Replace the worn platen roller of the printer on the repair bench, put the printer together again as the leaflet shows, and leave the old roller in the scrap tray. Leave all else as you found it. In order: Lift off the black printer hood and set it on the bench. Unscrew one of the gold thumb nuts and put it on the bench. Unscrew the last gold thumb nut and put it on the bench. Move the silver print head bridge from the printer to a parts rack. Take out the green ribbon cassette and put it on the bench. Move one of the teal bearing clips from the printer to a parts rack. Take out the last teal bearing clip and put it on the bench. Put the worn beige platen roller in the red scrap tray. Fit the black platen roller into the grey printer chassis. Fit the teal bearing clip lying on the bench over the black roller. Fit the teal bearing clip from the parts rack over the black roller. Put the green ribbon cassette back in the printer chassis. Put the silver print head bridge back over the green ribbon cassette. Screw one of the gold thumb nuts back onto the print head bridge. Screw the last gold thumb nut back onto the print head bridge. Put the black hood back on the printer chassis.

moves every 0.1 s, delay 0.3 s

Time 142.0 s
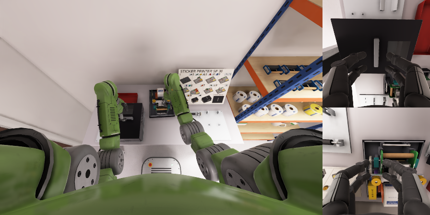C561 R514679358501600499401501490029t518478647i518523646m482523647r482477647e536629285 L436661325499600499499501600046t518531647i518469646m482469647r482531646e449619252 E500560

Rm500501500
hold
R500499499
R500499501
R500500504499500500500
R500500505
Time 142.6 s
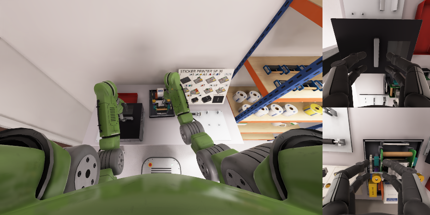C561 R514677358501600500401501490029t518478647i518523646m482522647r482477647e536628285 L436661325499600499499501600046t518531647i518469646m482469647r482531646e449619251 E500560

R499501505
R499502504
R499502502
R500501500
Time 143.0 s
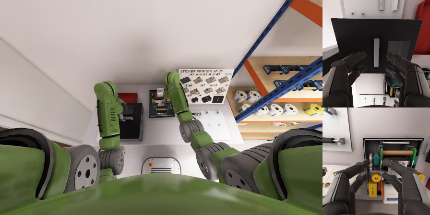C561 R514677360501600499401501490029t518478647i518523646m482522647r482477647e536627287 L436661325499600499499501600046t518531647i518469646m482469647r482531646e449619251 E500560

hold
R501500499
hold
hold
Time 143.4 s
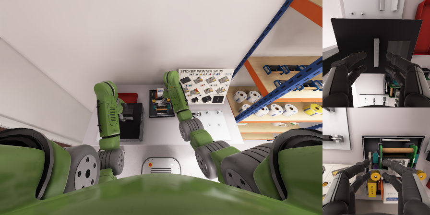C561 R513678361501600499401501490029t518478647i518523646m482522647r482477647e536627288 L436661325499600499499501600046t518531647i518469646m482469647r482531646e449619251 E500560

R501500499t500503500i500499500m500498500r500502500
R501501500t500506500i500495500m500495500r500506500
R501501500t500506500m500495500
R501501499t500506500i500495500m500495500r500502500
Rt500506500i500495500m500495500r500500499
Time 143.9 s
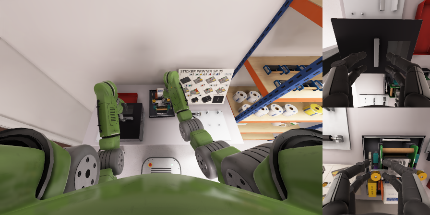C561 R513678362501600499401501490027t518480647i518522646m482521647r482478647e536627288 L436661325499600499499501600046t518531647i518469646m482469647r482531646e449619251 E500560

Rt500506500i500495500m500499500
Rt500506500i500495500m500501500
Rt500506500i500495500m500501500r500501500
Rt500506500i500495500
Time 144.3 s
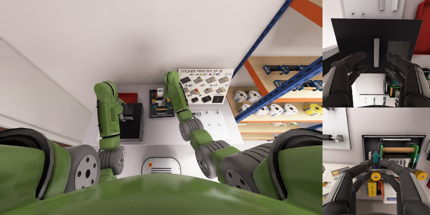C561 R513678362501600499401501490012t518488647i518516647m482518647r482479647e536627289 L436661325499600499499501600046t518531647i518469646m482469647r482531646e449619251 E500560

R501501499i500495500
Ri500495500
Ri500494500
R501501499500499500500t500505498i500495498m500496499r500505499
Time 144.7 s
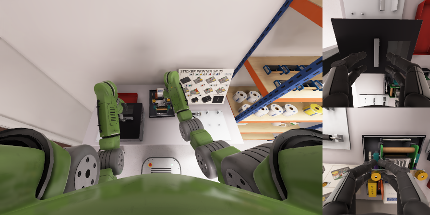C561 R513678362501600499401501490000t518495647i518510647m482518646r482479647e536627289 L436661325499600499499501600046t518531647i518469646m482469647r482531646e449619251 E500560

R502501499500492500500t500510495i500488494m500488496r500513496
R503500499500485500500t500516492i500481489m500480492r500521492
R504500499500481500500t500517491i500478487m500477490r500523490
R504500499500481500500t500516491
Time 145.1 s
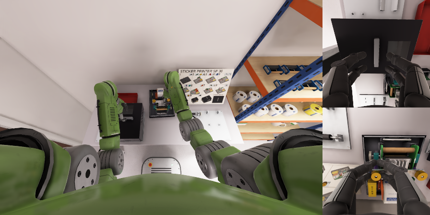C561 R514678362501600499401501488000t518496647i518508647m482518646r482480647e536627289 L436661325499600499499501600046t518531647i518469646m482469647r482531646e449619251 E500560

R503500499500481500500
R503500499500480500500
R503500500500480500500
R503500502500480500500
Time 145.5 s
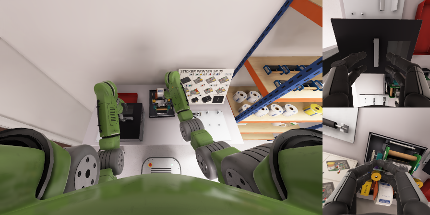C561 R515678362501600499407500463000t518498646i518508646m482517646r482482646e536627288 L436661325499600499499501600046t518531647i518469646m482469647r482531646e449619251 E500560

R502500503500480500500
R501500503500480500500
R500500504500480500500
R500500505500479501500
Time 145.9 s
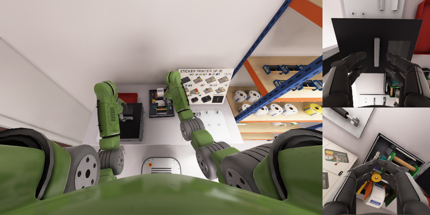C560 R516678363501600499421501439000t518498646i518508646m482517646r482481646e536626289 L436661325499600499499501600046t518531647i518469646m482469647r482531646e449619252 E500560

R498500506500479501500
R497499506500479501500
R495499506500479501500
R494499506501479501500
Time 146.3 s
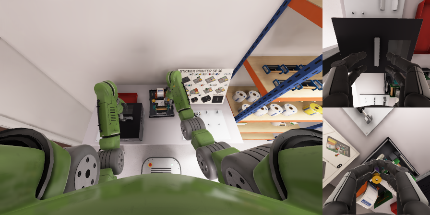C560 R517679364501600499440500420000t518498646i518508646m482517646r482482646e536625290 L435661326499600499499501600046t518531647i518469646m482469647r482531646e448620253 E500560

R493499505501480501500
R494497504500480500500m500482492r500517493
R494497504500480500500e498491504
R493498503500480501500
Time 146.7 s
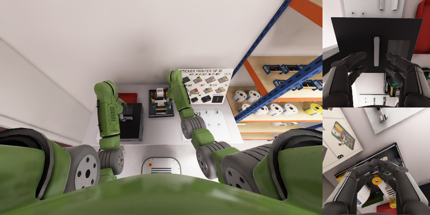C560 R518679365501600500465500406000t518499645i518506645m482513645r482487644e536624291 L435661325499600499499501600046t518531647i518469646m482469647r482531646e448619252 E500560

R492498503501480501500
R492498502501480501500
R492498501500480501500
R492498501500480501500
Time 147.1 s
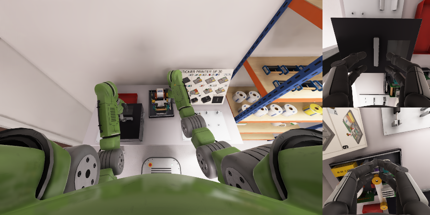C561 R518680366501600500492500400000t518499646i518506645m482513645r482486644e536623291 L435662325499600499499501600046t518531647i518469646m482469647r482531646e448620251 E500560

R492498501500480500500
R492498500500480500500
R492498500500480501500
R493498500500482501500
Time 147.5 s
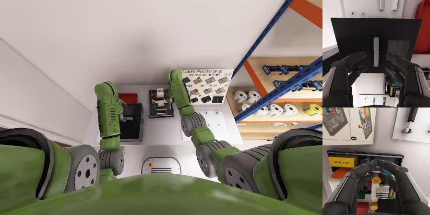C561 R518680367501600501520501402000t518499645i518506645m482511644r482487644e536622292 L435662325499600499499501600046t518531647i518469646m482469647r482531646e448620251 E500560

R494498498500488501500
hold
R494499496
Rm500485493
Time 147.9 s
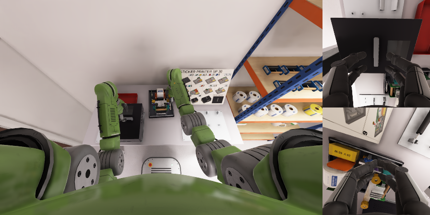C561 R518680368501600501544501410000t518499645i518506645m482511644r482487644e536620293 L435662324499600499499501600046t518531647i518469646m482469647r482531646e448620250 E500560

R494497496i500480489 L499499498
R495497496t500505496i500488494m500491497r500510496
R496497497t500489500i500505499m500504501r500499500
R497496497t500479501i500516501m500512502r500491501 L498499498
Rt500480501i500518502m500513502r500490501
